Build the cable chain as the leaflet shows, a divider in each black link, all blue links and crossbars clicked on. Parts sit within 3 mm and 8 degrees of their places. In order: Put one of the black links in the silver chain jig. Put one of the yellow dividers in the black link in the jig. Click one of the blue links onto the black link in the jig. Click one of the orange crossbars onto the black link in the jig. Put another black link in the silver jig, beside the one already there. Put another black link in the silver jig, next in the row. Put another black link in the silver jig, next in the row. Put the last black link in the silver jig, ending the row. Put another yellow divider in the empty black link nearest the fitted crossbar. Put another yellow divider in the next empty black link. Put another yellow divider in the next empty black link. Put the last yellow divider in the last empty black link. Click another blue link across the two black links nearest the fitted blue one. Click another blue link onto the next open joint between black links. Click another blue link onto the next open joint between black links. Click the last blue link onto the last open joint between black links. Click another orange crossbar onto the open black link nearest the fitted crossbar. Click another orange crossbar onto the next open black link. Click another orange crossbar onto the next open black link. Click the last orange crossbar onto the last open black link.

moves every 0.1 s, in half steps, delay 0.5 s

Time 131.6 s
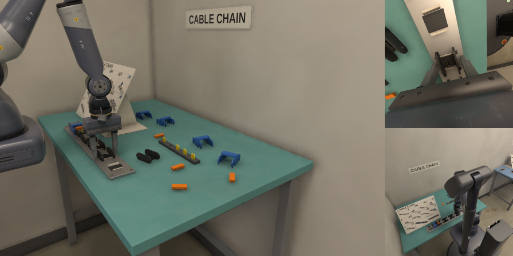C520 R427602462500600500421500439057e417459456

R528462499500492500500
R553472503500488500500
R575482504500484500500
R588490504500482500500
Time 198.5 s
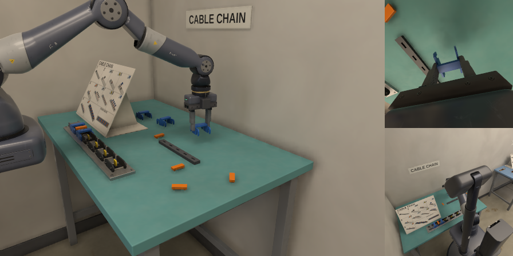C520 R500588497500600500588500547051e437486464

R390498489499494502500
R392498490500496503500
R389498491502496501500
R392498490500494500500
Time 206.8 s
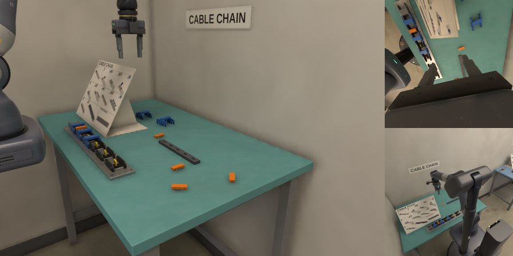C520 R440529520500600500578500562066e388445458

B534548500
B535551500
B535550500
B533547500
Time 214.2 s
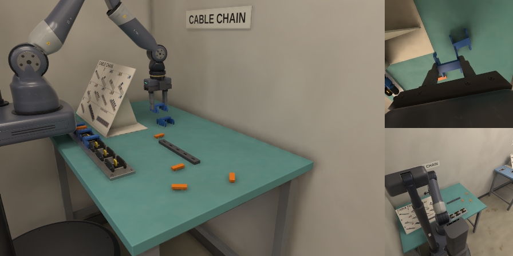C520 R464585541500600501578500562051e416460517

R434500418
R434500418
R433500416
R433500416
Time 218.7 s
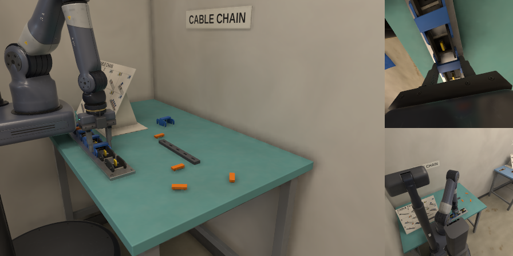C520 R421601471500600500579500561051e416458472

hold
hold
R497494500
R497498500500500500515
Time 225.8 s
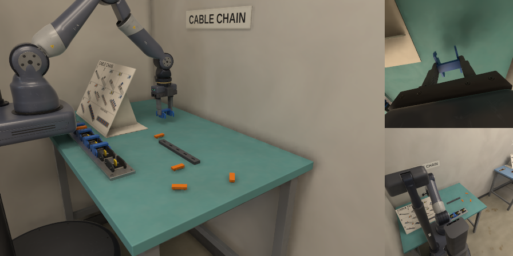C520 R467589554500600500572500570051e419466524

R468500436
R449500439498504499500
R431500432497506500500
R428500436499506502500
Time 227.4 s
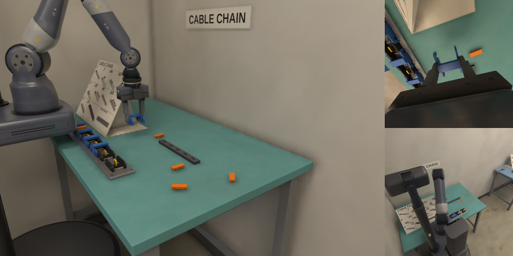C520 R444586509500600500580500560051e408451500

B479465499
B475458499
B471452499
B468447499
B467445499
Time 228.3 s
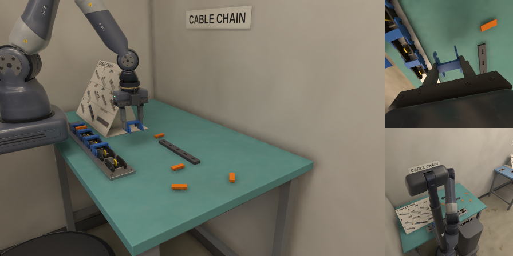C520 R447586481500600500580500560051e412451469

B482469500
B488478500
B493488500
hold
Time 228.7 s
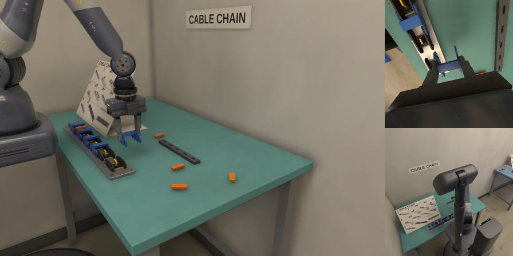C520 R450586453500600500580500560051e414451442

hold
hold
hold
hold
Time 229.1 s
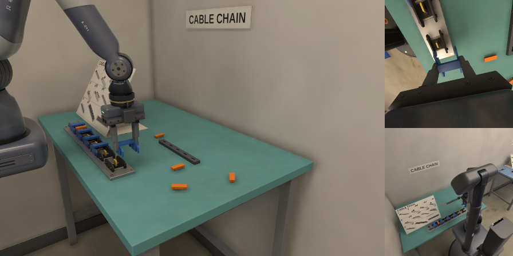C520 R452586439500600501580500560051e416451431

R491500506
R482500514
R466498529
R453500542500498500500
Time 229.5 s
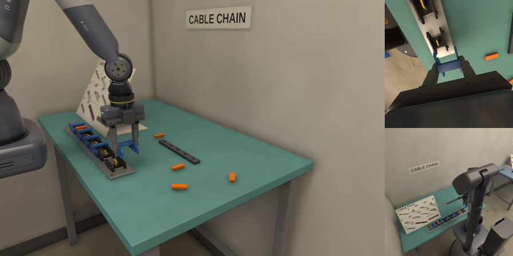C520 R451586439500600500580500560051e416451431

R443506550
R440514553
R457522538
R473526522
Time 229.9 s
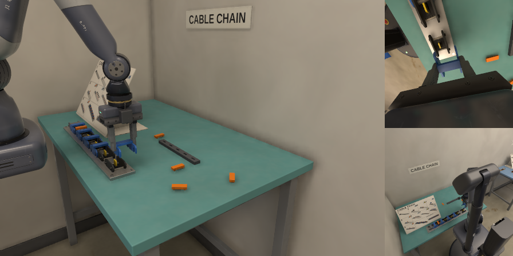C520 R447586442500600500580500560051e414450433

R488524509
R496516502
R498508499
R501504498
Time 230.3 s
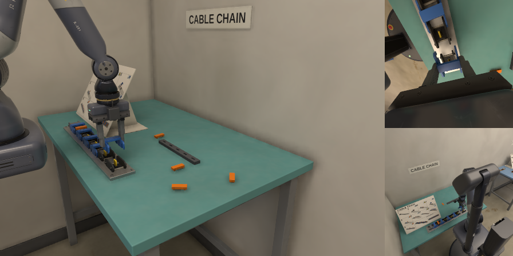C520 R436589453500600500580500560051e411450441

hold
R500500500
hold
hold
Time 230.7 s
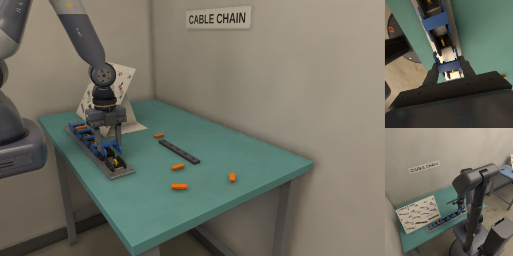C520 R434593454500600500580500560051e414452443

hold
R498506499500498500500
R497512498
R496520499
R498524499
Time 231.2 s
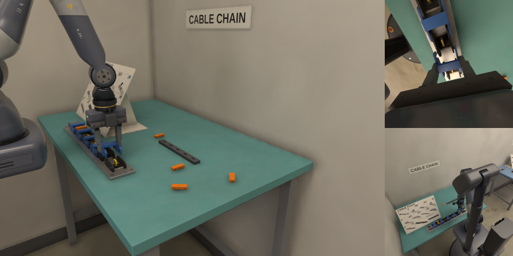C520 R434593454500600500580500560051e415453444

R500526500
R500524500
R498518499
R498514499
R498518499
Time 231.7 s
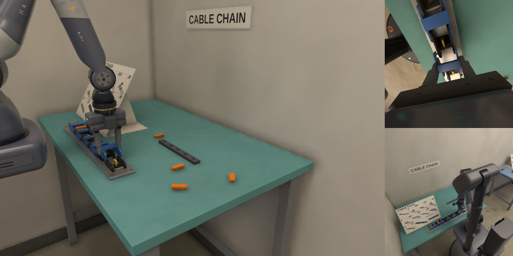C520 R434597454500600500579500561051e419456446

R498524499
hold
hold
R498512499
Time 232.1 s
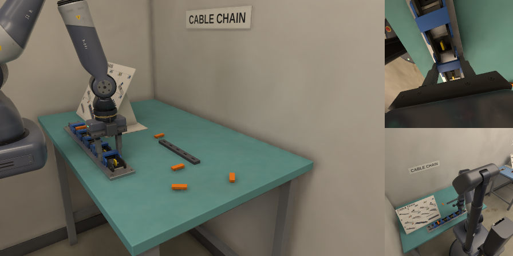C520 R434601454500600500579500561051e422458447

R498504499
R498498499
R498492499
hold
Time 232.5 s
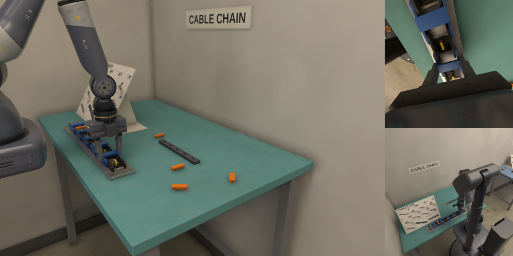C520 R434601454500600500579500561051e422459447

hold
R498494499
R498498499500500500515
hold
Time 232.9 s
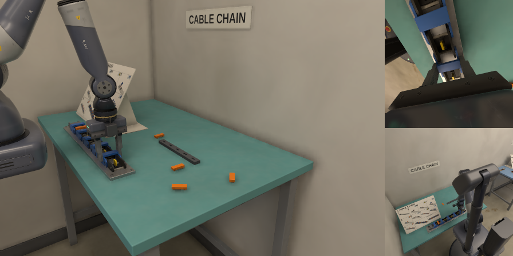C520 R434601454500600500579500561051e422459447

hold
hold
hold
R500492500
R500482500
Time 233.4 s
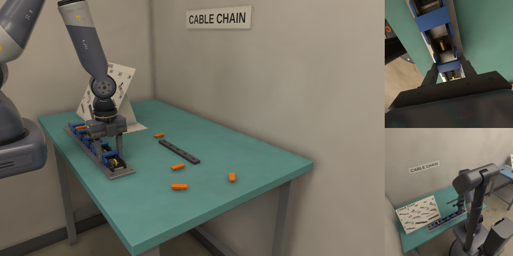C520 R434601454500600500579500561063e422458447

R498474499
R501466498500500500465
R515460494500504500500
R534462491500508500500
R561472486500514500500
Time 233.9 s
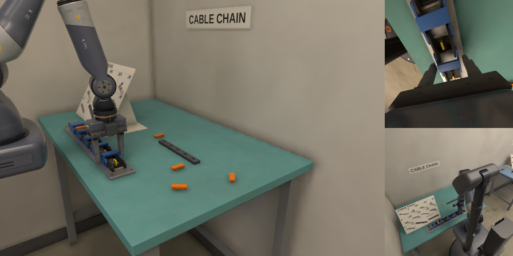C520 R434599454500600500579500561066e420457446

R584482481500520500500
R595492476500524500500
R600496477500524500500
R600500477500524500500
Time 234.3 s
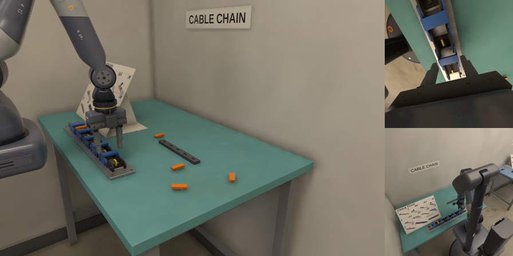C520 R436592453500600500580500560048e414452442

R602500477498522499500
R602500477498522499500
R600498477500524500500
R598498476501524498500
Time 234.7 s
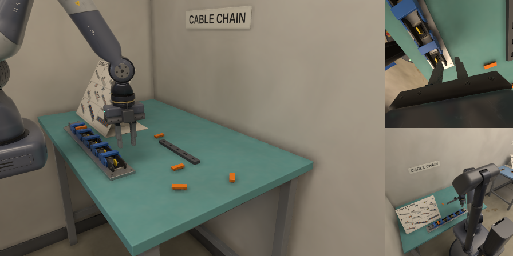C520 R455589449500600500589500546031e420455437

R598500476500524497500
R600500477498524499500
R600498477500524500500
R600498477501522498500
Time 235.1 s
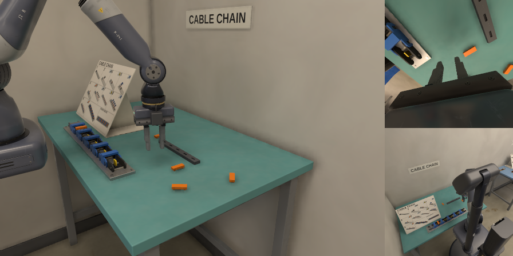C520 R477589444499600500595501530031e430462433

R598500476500522497500
R594504478498522499500
R587508480500522500500
R566516485501516498500
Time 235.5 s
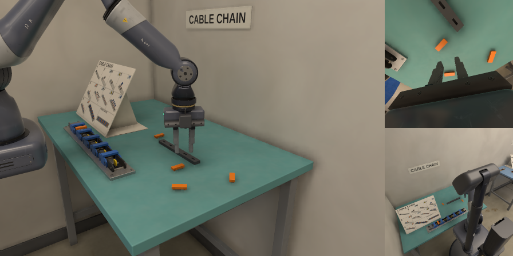C520 R500589440499600500599501512031e441473430

R543522490500510497500
R521520496
R506514499
R500508500
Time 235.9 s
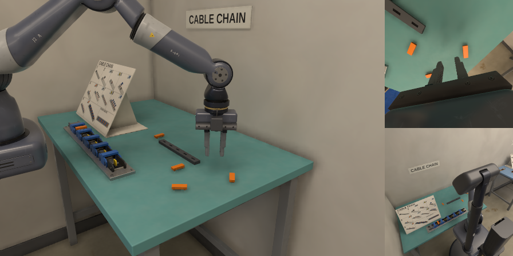C520 R521590435499600500600501495031e451488428

R498504499
hold
hold
hold
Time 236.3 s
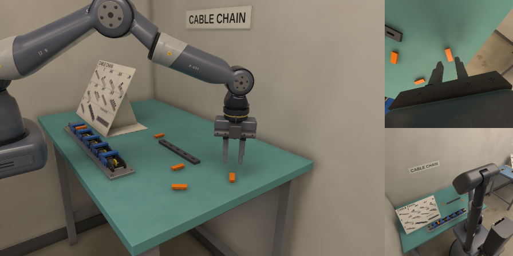C520 R529594433499600500599501488031e454497427

hold
hold
R497516500500502500500
R496534502
R498544503
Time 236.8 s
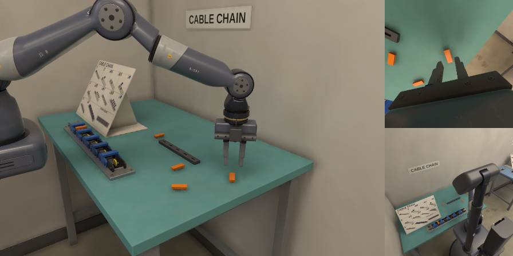C520 R529595433500600500599500489031e454497427

R500542500
R498532499
R498514499
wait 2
R497498500500500500469
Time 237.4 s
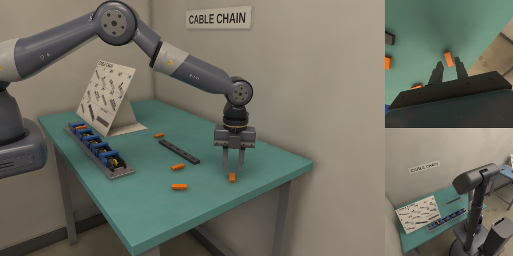C520 R529603434500600500599500488031e456503427

hold
hold
hold
hold
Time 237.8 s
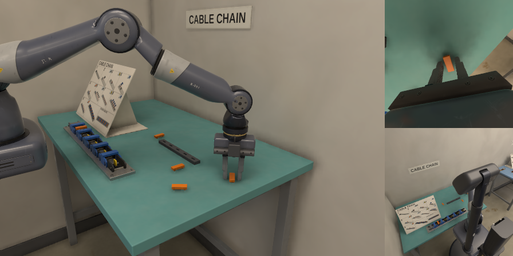C520 R529606433500600500599500488031e457504427

hold
R498496499
R498486499
R498474499
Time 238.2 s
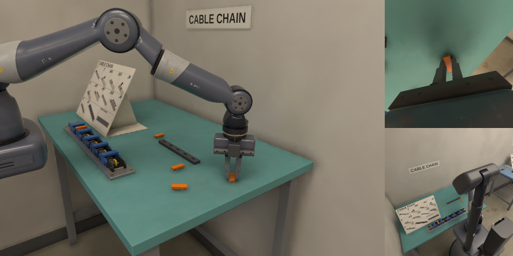C520 R529606434500600500599500488015e457504427

R498458499
R496448502
R485440506500504500500
R469442514500508500500
R444454528500510500500
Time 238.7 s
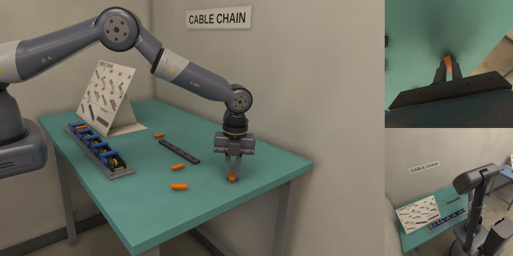C520 R529603433500600500599500488015e456502427

R420470540499512502500
R408482546498516503500
R406494545499516504500
R406498545500516503500
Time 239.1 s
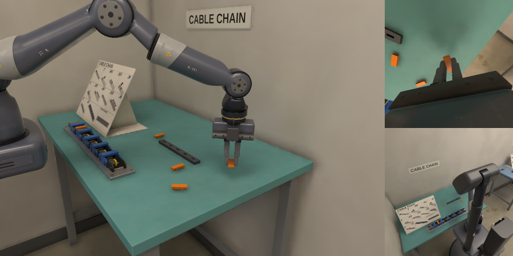C520 R526592435500600500599500485015e452492428

R405498547499516502500
R407498548499516502500
R407500548499516502500
R406500545499516502500
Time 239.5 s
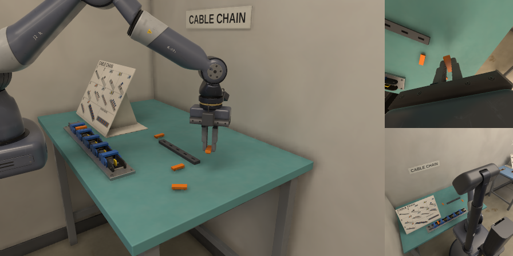C520 R508588444499600499597501474015e443476433

R408498546499516502500
R407498548499516502500
R405498547499516502500
R405500547500516503500
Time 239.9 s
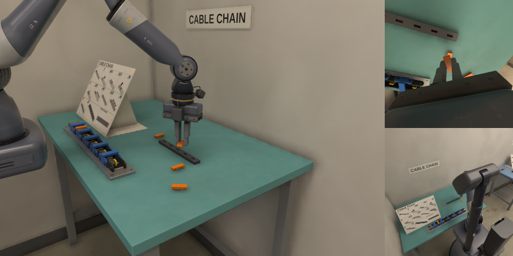C520 R487588455498600498592501462015e433466440

R408500546500516503500
R408498546499516502500
R406498545499516502500
R406500545498516503500
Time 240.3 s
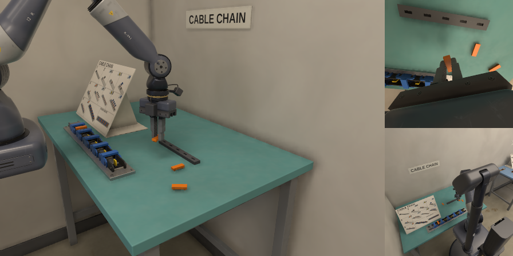C520 R466588465497600497587501451015e424460446

R405500547498516503500
R408498546499516502500
R408498546499516502500
R407500548500516503500
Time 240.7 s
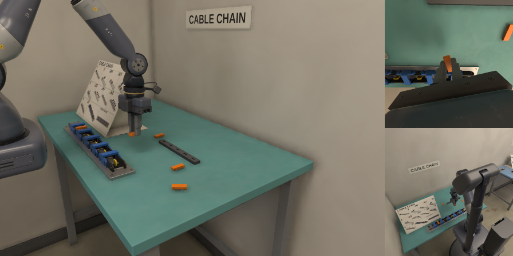C520 R446588475496600496580501440015e414455453

R407502548500516503500
R412506544499516502500
R420510540499514502500
R440520530499510502500
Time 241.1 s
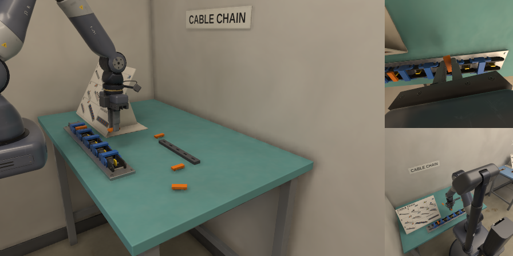C520 R425588485495600494572500431015e404453460

R464528518500508503500
R486524509
R498516503
R500510500
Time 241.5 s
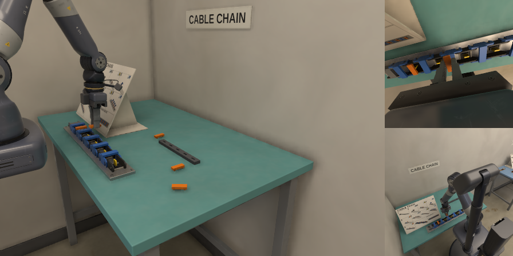C520 R406589495493600494563500423015e394453467

R501506498
hold
hold
hold
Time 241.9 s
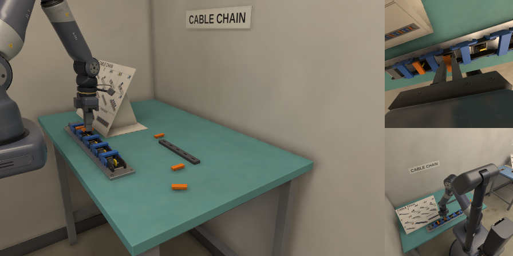C520 R401594498492600494561500421015e393457473

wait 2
R498502496
R498506493
R496508495
R500508497
R504506501
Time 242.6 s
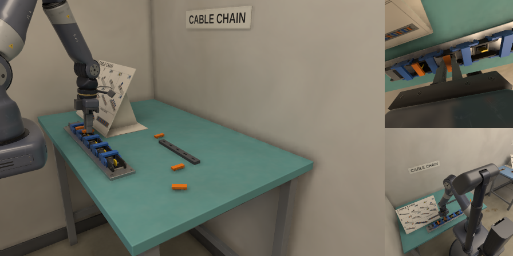C520 R401595498492600494561500421015e393457473

R506504502501500498500
R504502501507500490500
R501504498512500484500
R498504499508500489500
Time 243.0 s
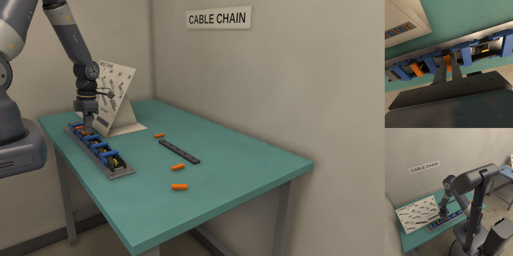C520 R400597497492600494561500421015e394458475

R498506499
R500510497
R498514496
R498516496
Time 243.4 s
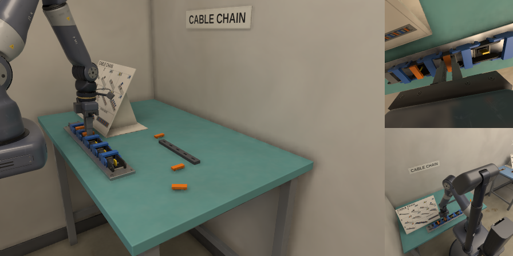C520 R401598498498600499561500421015e393458475

hold
hold
R498508496
R498500496
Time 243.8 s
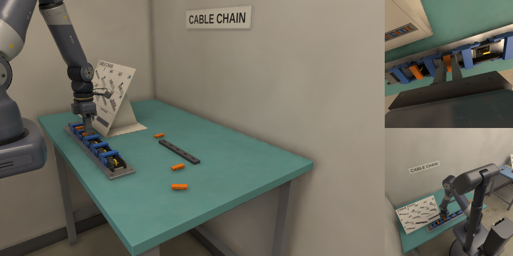C520 R401598498500600500561500420015e392458475

R498496496
R500492497
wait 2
R500498497
R500500497500500500516
hold
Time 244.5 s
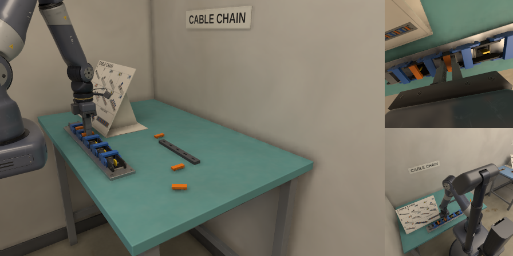C520 R401598497500600500561500420015e392458474

hold
R501500498
R500498500
R500488500
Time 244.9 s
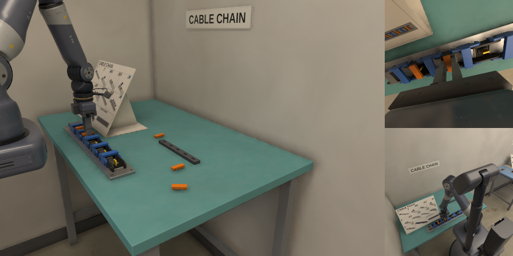C520 R401598497500600500561500420015e392458475

R504474498
R517462498
R534456501500498500500
R562460504500496500500
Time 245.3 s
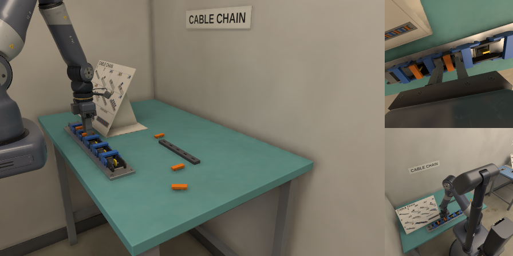C520 R401598497500600500561500420031e392458475

R586468505498496499500
R599476504498496499500
R602482507500494500500
R588488509
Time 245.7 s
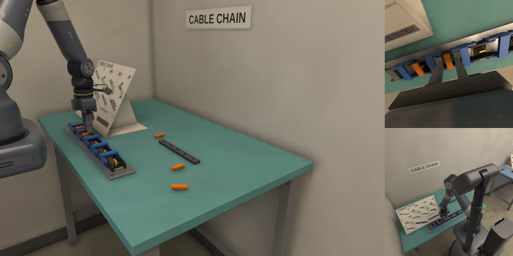C520 R403592498500600500561500421031e391453468

R572492511501496498500
R568498519
R571506528498496499500
R580512537498494499500
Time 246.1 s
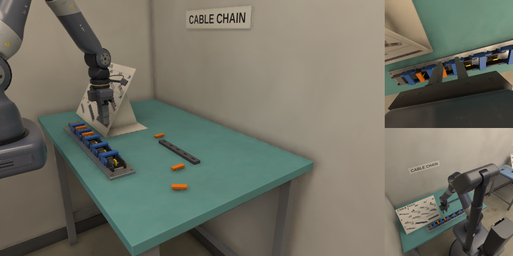C520 R422585499500600500564500423031e400453463

R588514543501494498500
R588518543501496498500
R582522541500496500500
R562528531
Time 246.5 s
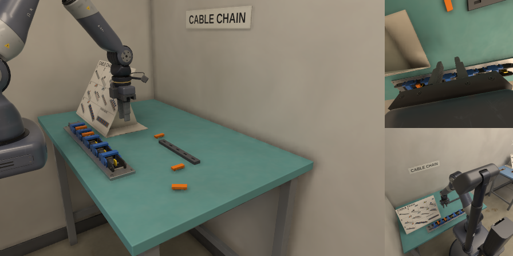C520 R441585504500600500566500425031e408458465

R540530517501498498500
R517524508
R503516502
R500508500
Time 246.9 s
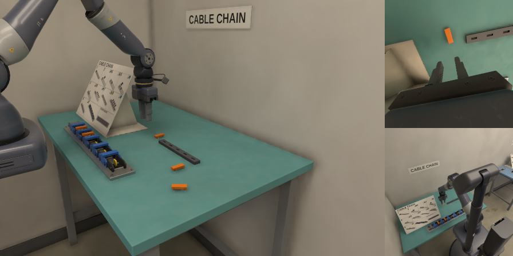C520 R458588513500600499569500427031e419470471

R500504497
R500502497
hold
hold
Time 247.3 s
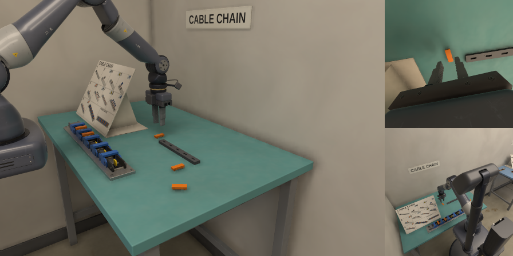C520 R466594517500600500570500429031e423476474

hold
R498498499
hold
hold
